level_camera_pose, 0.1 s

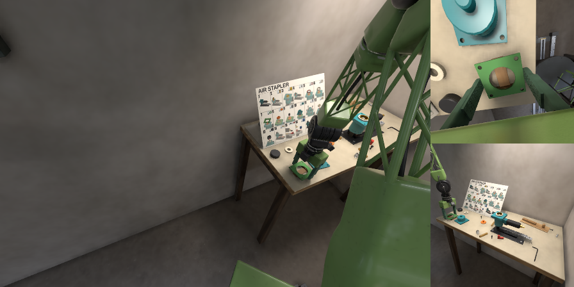R 391 673 510, 1 100 0, 46 0 -89, 81. Base. Head 23 45. Camera 692, 0 71 71, 100 0 0
R598668377501600500546500411081 B500500500 E500500

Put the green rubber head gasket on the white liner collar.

R598668377501600500546500411068
